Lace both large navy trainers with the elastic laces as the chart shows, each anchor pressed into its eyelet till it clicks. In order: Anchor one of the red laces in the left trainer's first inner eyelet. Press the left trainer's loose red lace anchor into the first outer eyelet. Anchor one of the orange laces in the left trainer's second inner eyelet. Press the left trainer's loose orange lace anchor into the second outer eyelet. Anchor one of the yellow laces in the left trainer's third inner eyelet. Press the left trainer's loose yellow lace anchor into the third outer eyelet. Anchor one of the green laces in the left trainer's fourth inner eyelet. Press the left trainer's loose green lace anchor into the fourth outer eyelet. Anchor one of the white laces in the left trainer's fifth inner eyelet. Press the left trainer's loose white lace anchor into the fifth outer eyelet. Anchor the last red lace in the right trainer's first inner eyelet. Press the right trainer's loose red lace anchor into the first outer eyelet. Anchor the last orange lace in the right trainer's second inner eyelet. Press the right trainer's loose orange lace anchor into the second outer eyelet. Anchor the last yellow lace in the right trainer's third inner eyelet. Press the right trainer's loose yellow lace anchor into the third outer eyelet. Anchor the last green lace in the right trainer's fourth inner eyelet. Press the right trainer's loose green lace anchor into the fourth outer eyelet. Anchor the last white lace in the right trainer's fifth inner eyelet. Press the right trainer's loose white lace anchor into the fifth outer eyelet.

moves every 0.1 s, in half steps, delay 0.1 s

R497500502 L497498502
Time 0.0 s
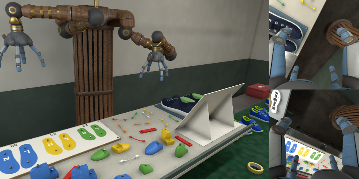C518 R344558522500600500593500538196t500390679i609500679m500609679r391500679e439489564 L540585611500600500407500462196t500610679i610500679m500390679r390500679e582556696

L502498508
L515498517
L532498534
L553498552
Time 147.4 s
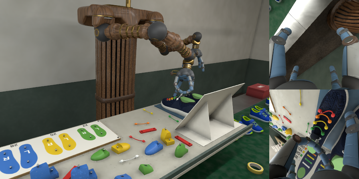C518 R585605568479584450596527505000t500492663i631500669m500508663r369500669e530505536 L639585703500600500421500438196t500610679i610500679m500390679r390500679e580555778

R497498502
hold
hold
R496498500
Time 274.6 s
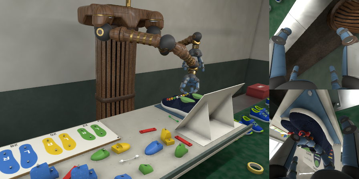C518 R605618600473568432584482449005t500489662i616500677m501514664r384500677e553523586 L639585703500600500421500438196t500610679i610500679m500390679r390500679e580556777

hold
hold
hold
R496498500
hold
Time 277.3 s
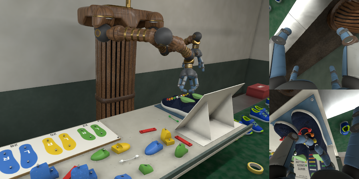C518 R604613600499593463584481450013t500484663i646500658m500516663r356500659e541512552 L639585703500600500421500438196t500610679i610500679m500390679r390500679e580556778

hold
R497500499t500504500m500497500r498500498
R497502499t500505500m500495500
R500504500t500505500
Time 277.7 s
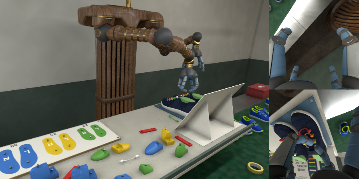C518 R605613601498593464584482449011t500485663i646500658m500516663r356500660e541513552 L639585703500600500421500438196t500610679i610500679m500390679r390500679e581556778

R501506502t500505500m500495500
R500508500t500505500m500495500
R498508497m500495500
R495506496t500502498m500497498
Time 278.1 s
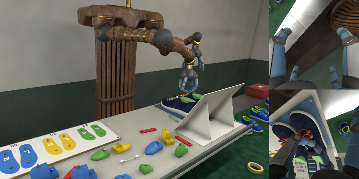C518 R605615601498593464584482449000t500492663i646500658m500510663r357500660e541514552 L639585703500600500421500438196t500610679i610500679m500390679r390500679e581556778

R492506495t500503497i497500503m500494495r499500499
R491508493i495500505r501500500
R491508493i494500505r501500501
R492510495t500503499i497500503m500495497
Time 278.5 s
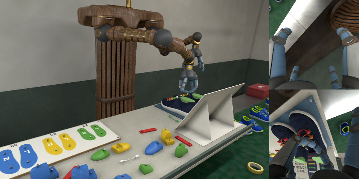C518 R605616600499593464584481449000t500494661i644500660m500509662r359500662e541514552 L639585703500600500421500438196t500610679i610500679m500390679r390500679e581556778

R495510496r498500498
Ri498500501m500494497r499500499
Ri499500501
Ri499500501r502500502
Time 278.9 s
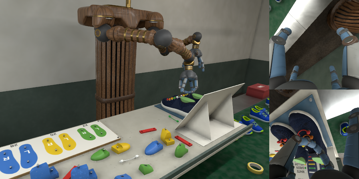C518 R605616600499593464584481449000t500494661i640500663m500509662r359500662e541515552 L639585703500600500421500438196t500610679i610500679m500390679r390500679e581556778

Ri498500501
Ri501500499r501500501
Ri502500498r499500499
R497498499i499500500
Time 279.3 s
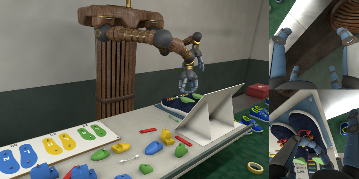C518 R605616600499593464584481449000t500494661i638500664m500509662r360500663e541515552 L639585703500600500421500438196t500610679i610500679m500390679r390500679e581556778

hold
Rm500494497
hold
R496498500
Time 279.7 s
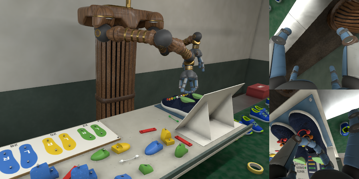C518 R605616600498593464584482449000t500494662i637500664m500509663r362500664e541515552 L639585703500600500421500438196t500610679i610500679m500390679r390500679e581556778

hold
Ri501500500
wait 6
R496500500t500502498m500496496r496500496
R493506497t500497499i503500497m500501498r495500496
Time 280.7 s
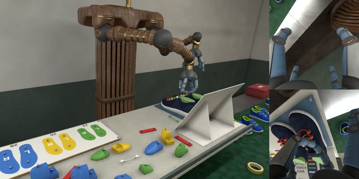C518 R605616600498593464584482449000t500494662i638500664m500509663r362500664e541515552 L639585703500600500421500438196t500610679i610500679m500390679r390500679e581556778

R492508495t500490500i507500494m500507499
Rt500488501i508500494m500509501
Rt500488503m500510503r495500495
Rt500495502m500508503
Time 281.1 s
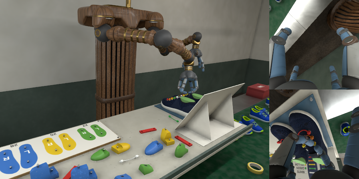C518 R604617599498593464584482449013t500484662i646500658m500515662r357500661e540515551 L639585703500600500421500438196t500610679i610500679m500390679r390500679e581556778

Rm500502501r496500496
Rt500501500m500501501
Ri502500498r495500496
R497494502r495500496
R498488504
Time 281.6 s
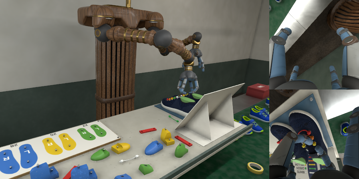C518 R604617599498593464584482449018t500481663i644500659m500519663r357500660e540515551 L639585703500600500421500438196t500610679i610500679m500390679r390500679e581556778

R498478504r499500499
R493472500502498499500r499500499
R485468486503492501500
R473470470506478506500e474472460
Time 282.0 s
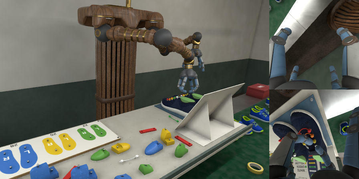C518 R604614600499593464584482449019t500481663i644500659m500519663r355500659e540513550 L639585703500600500421500438196t500610679i610500679m500390679r390500679e581556778

R461474451509458511500
R457476440511446514500
R454476435511442519500e443478432
R455476434511440519500e436472433
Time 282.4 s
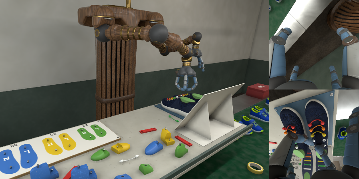C518 R597608591502595470596490475019t500481663i644500659m500519663r355500659e530508537 L639585703500600500421500438196t500610679i610500679m500390679r390500679e581557778

R457476437511438519500e434474437
R455478436510438517500e435484443
R454482435512438516500e432488445
R453490433513438513500e425492445
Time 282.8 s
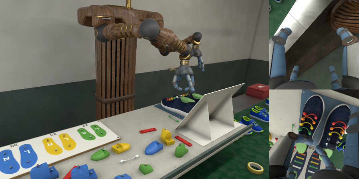C518 R588603577501598478598504522019t500481663i644500659m500519663r355500659e515502523 L639585703500600500421500438196t500610679i610500679m500390679r390500679e580556778

R450498432511438510500e421500447
R450504432511438507500e419502451
R450508432511438507500e420502457
R452510431510436505500e417508459
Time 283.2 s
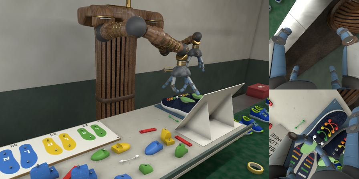C518 R578602562501599488576507565019t500481663i644500659m500519663r355500659e497501510 L639585703500600500421500438196t500610679i610500679m500390679r390500679e580556778

R452510431510436505500e420512464
R454514435510442505500e432514473
R460522445509454504500e446516481
R469534460507468503500e464526487
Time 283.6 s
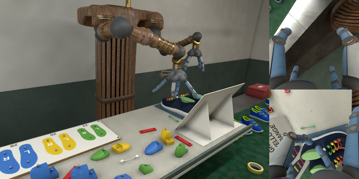C518 R568605547501600497537503593019t500481663i644500659m500519663r355500659e479502502 L639585703500600500421500438196t500610679i610500679m500390679r390500679e580556778

R478546476503484501500e484534493
R485556486500494500500e492536495
R486562488e499536498
R487562487e499534498
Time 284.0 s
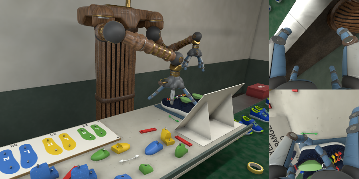C518 R563615541500600500522500598019t500481663i644500659m500519663r355500659e473509500 L639585703500600500421500438196t500610679i610500679m500390679r390500679e580556778

R487558487
R489546490
R491532493
R493518497
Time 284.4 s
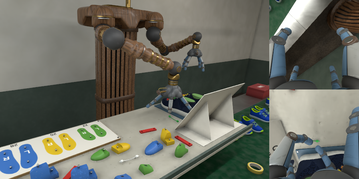C518 R561628538500600500522500598019t500481663i644500659m500519663r355500659e473516500 L639585703500600500421500438196t500610679i610500679m500390679r390500679e580556778

hold
hold
hold
R498500501
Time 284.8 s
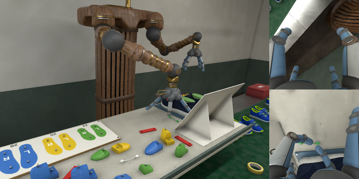C518 R560630538500600500522500597019t500481663i644500659m500519663r355500659e472518500 L639585703500600500421500438196t500610679i610500679m500390679r390500679e580556778

R502504503
R503506505
R503506505
R503506505
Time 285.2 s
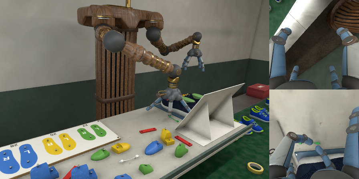C518 R561631539500600500522500597019t500481663i644500659m500519663r355500659e473519500 L639585703500600500421500438196t500610679i610500679m500390679r390500679e580556778

R503508505500498500500
R505508504
R505506504
R503506505
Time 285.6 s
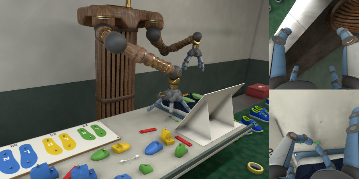C518 R563633539499600500521500598019t500481663i644500659m500519663r355500659e475520501 L639585703500600500421500438196t500610679i610500679m500390679r390500679e580556778

R502506503
R502508503
R502508503
R502508503
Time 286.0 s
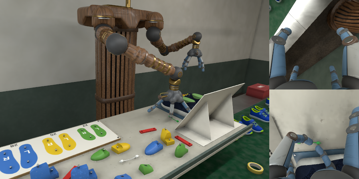C518 R564635540499600500521500598019t500481663i644500659m500519663r355500659e477522501 L639585703500600500421500438196t500610679i610500679m500390679r390500679e580556778

R504508502
R504508502e515502505
R502508503
R499510503
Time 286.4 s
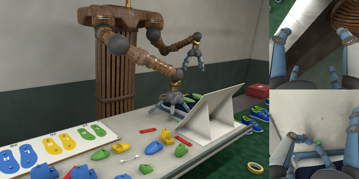C518 R565637541499600500521500598019t500481663i644500659m500519663r355500659e478523502 L639585703500600500421500438196t500610679i610500679m500390679r390500679e580556778

R498510501
R497508499
R497506499
hold
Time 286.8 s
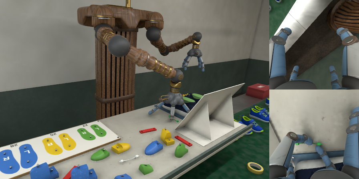C518 R566639541499600500521500598019t500481663i644500659m500519663r355500659e479524503 L639585703500600500421500438196t500610679i610500679m500390679r390500679e580556778

hold
Rt500501500i502500498m500499500
Rt500505500m500495500
Rt500505500
Rt500505500m500494500
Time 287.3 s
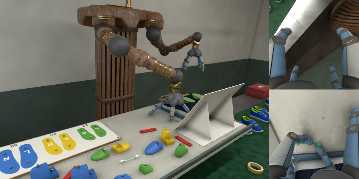C518 R566640541500600500521500598016t500483663i644500660m500518663r355500659e479524503 L639585703500600500421500438196t500610679i610500679m500390679r390500679e580556778

Rt500505500m500494500
Rt500505500m500494500
Rt500505500m500494499
Rt500505500m500494500
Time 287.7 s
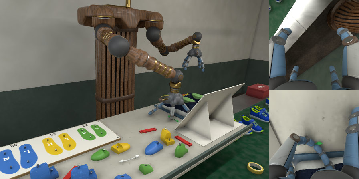C518 R566640541500600500521500598002t500490663i643500660m500511664r355500659e479524503 L639585703500600500421500438196t500610679i610500679m500390679r390500679e580556778

Rt500505500m500493501
Rt500506500m500493500
Rt500503497i502500498m500495497r499500499
Rt500506494i499500501m500491494r503500502
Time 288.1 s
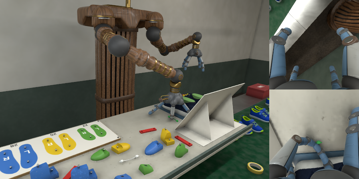C518 R566639541500600500521500598000t500492666i643500660m500507666r355500659e479524503 L639585703500600500421500438196t500610679i610500679m500390679r390500679e580556778

Ri495500504r507500505
Rt500507495i493500505r507500506
R496502500i493500505r505500504
R494502501500498500500i492500506r504500503
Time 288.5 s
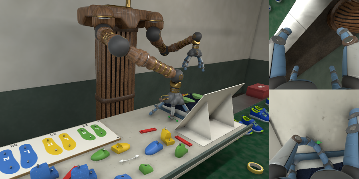C518 R566639541500600500521500598000t500492665i638500664m500507666r362500665e479524503 L639585703500600500421500438196t500610679i610500679m500390679r390500679e580556778

Ri492500505r505501503
Ri492500505
R494500501i494500504r504501503
R490492499t500506495i493500504m500492495r503501502
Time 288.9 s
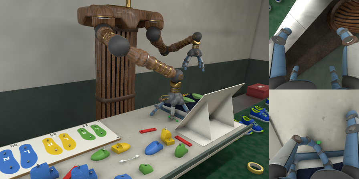C518 R566639541500600500521500598000t500492666i633500668m500507666r364499666e479524502 L639585703500600500421500438196t500610679i610500679m500390679r390500679e580556778

R486480497r501501501
R483466491i497500502
R483458487r497501498
R484458484i502500499m500493496r496500497e484468493
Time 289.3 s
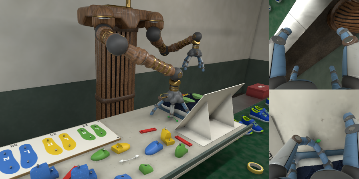C518 R564635540500600500521500598000t500492666i627500671m500507666r367500668e476522501 L639585703500600500421500438196t500610679i610500679m500390679r390500679e580556778

R487468489i502500498
R494484494i503500498r498500498
R497496499
hold
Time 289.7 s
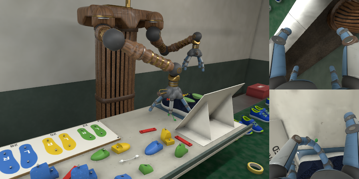C518 R562628537500600500521500598000t500492666i629500670m500507667r364500666e473516500 L639585703500600500421500438196t500610679i610500679m500390679r390500679e580556778

Rr496500497
hold
R489500502
R468504505i501500499
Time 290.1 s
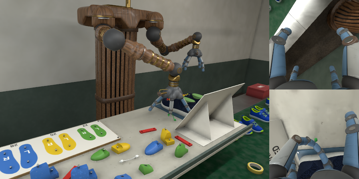C518 R562628537500600500521500598000t500492666i631500669m500507667r366500667e473516500 L639585703500600500421500438196t500610679i610500679m500390679r390500679e580556778

R443508511
R421510517
R414510519e447494490
R416510520
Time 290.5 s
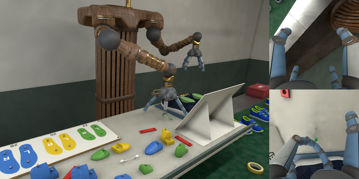C518 R551630540500600500521500598000t500492666i632500668m500507667r364500666e465517498 L639585703500600500421500438196t500610679i610500679m500390679r390500679e580556778

R432510515
R460514508
R488516503
R506518499
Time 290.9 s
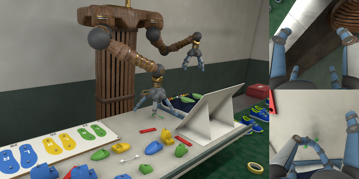C518 R538633543500600500521500598000t500492666i632500668m500507667r364500666e455516497 L639585703500600500421500438196t500610679i610500679m500390679r390500679e580556778

R512518497
R512518497
R510516497
R505512497
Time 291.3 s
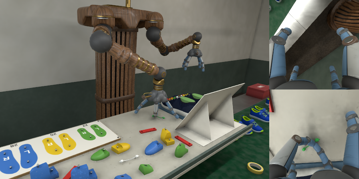C518 R540637542500600500521500598000t500492666i632500668m500507667r364500666e458520497 L639585703500600500421500438196t500610679i610500679m500390679r390500679e580556778

R502508499
R500504500
hold
hold
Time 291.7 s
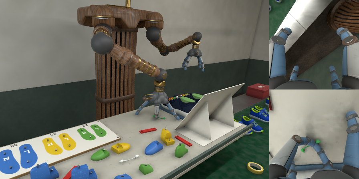C518 R541639542499600500521500598000t500492666i632500668m500506666r364500666e459521498 L639585703500600500421500438196t500610679i610500679m500390679r390500679e580556778

hold
Rt500504496i501500500m500496496r497500497
Rt500498497i506500496m500503497r495500496
Rt500491498i508500494m500510498r491500492
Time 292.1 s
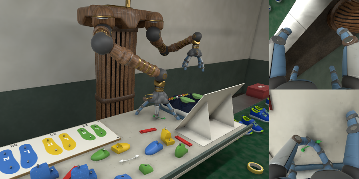C518 R541639542499600500521500598000t500492666i633500668m500507666r364500666e459521498 L639585703500600500421500438196t500610679i610500679m500390679r390500679e580556778

Rt500490498m500511497
Ri509500493m500509499r491500492
Rr493500494
Rr497500497
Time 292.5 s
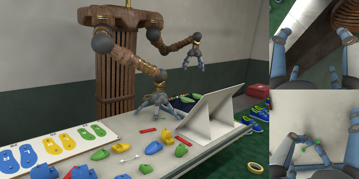C518 R542639542500600500521500598015t500482663i642500661m500516662r360500663e459522498 L639585703500600500421500438196t500610679i610500679m500390679r390500679e580556778

Rr496500496
Rr498500498
hold
hold
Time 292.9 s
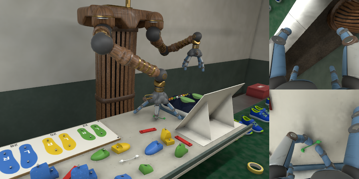C518 R542639542500600500521500598017t500482663i646500658m500518663r354500658e459522498 L639585703500600500421500438196t500610679i610500679m500390679r390500679e580556778

R494500501500512500500e503500501
R489502502500522500500
R492500502500516500500
hold
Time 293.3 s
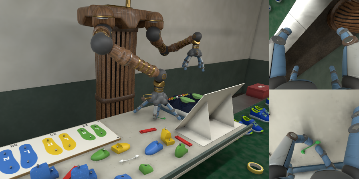C518 R540639542499600500530500595017t500482663i646500658m500518663r354500657e459522498 L639585703500600500421500438196t500610679i610500679m500390679r390500679e580556778

hold
R497500499
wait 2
Rt500505500m500495500
hold
Rt500505500m500495500
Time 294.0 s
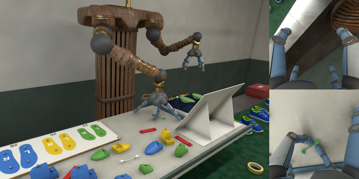C518 R541639542499600500531500595015t500483663i646500658m500517663r354500657e458522498 L639585703500600500421500438196t500610679i610500679m500390679r390500679e580556778

Rt500505500m500495500
Rt500505500m500495500
Rt500505500m500495500
Rt500502500m500497499
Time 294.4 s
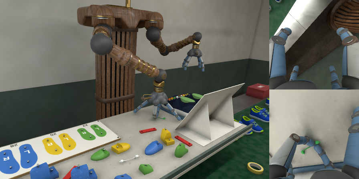C518 R541639542499600500531500595002t500490663i646500658m500511663r354500657e458522498 L639585703500600500421500438196t500610679i610500679m500390679r390500679e580556778

Rt500502498i499500501m500496497r502500502
Rt500503498i494500505m500494496r507500506
Rt500503498i492500507r507500506
Ri492500506r508500506
